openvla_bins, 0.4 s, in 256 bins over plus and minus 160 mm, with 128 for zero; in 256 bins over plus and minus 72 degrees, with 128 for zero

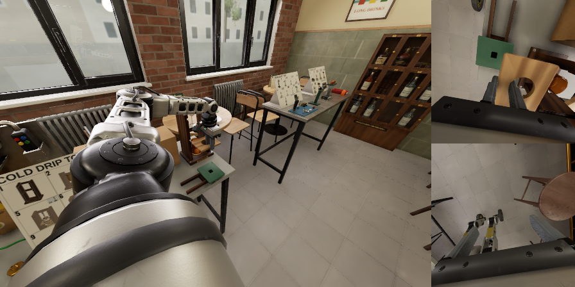R 397 335 -16, 0 81 58, 50 50 -71, 110. L -27 11 726, 0 81 58, -61 -46 65, 23. Base. Head 60 35. Camera 588, 0 -81 -58

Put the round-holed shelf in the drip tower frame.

128 128 128 128 128 128 255 124 124 132 128 128 128 0 128 128 128 128 128
